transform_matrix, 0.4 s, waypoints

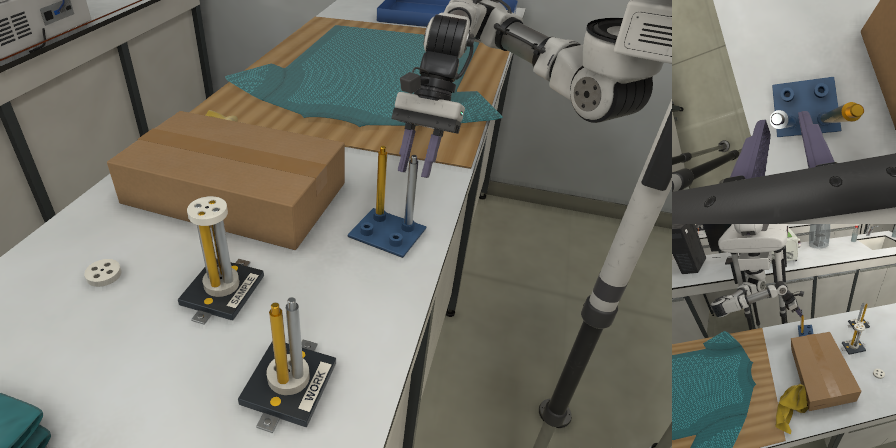R 465 302 135, -8 50 -86, 99 16 0, 32. Base. Camera 104 1039 634, 47 -64 -61, -81 -58 -1
matrix: -0.136 0.988 -0.078 0.465 0.854 0.157 0.496 0.302 0.502 0.001 -0.865 0.135; gripper: 0.032
base: 0.000 0.000 0.000

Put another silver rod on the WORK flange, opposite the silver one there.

matrix: -0.138 0.988 -0.076 0.465 0.856 0.157 0.493 0.302 0.499 0.003 -0.867 0.135; gripper: 0.000
